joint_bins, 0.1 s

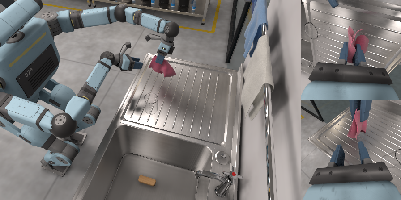R joints 83 4 -85 95 -155 61 56, 616 194 1053, 75 53 -41, 64 -75 20, 40. L joints 93 31 -82 63 112 -101 37, 724 238 1069, -23 -31 -92, -5 95 -31, 18. Torso joints 221. Camera 944 -663 1831, -19 62 -76, 96 29 0

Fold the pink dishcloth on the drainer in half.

124 121 138 122 127 141 146 109 130 125 127 122 130 120 129 25 128
